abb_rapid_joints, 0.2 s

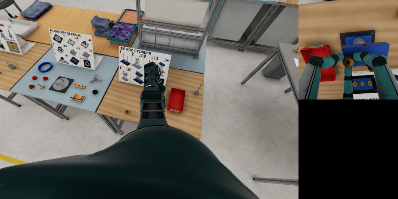R joints -13 46 34 -26 -111 -43, 546 57 957, 0 0 -100, 61 79 0, 25, tips 0 -20 152, 19 11 153, -18 11 153. Torso joints 842. Base. Camera 95 14 1720, 48 11 -87, 21 -98 0
MoveAbsJ [-12.6,46.2,34.2,-26.3,-111.3,-42.7], vmax, fine, tool0;
g_MoveTo 25.5;
Set_thumb [0.0,-20.5,152.2];
Set_index [18.5,10.7,152.8];
Set_middle [-18.4,10.6,152.6];
Set_torso [842.4];
Set_base [0.0,0.0,0.0];

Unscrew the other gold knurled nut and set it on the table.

MoveAbsJ [-12.6,46.1,34.4,-26.3,-111.3,-42.8], vmax, fine, tool0;
g_MoveTo 7.2;
Set_thumb [0.0,-12.9,149.6];
Set_index [8.3,5.0,148.6];
Set_middle [-8.3,5.0,148.3];
Set_base [-0.1,0.0,0.0];
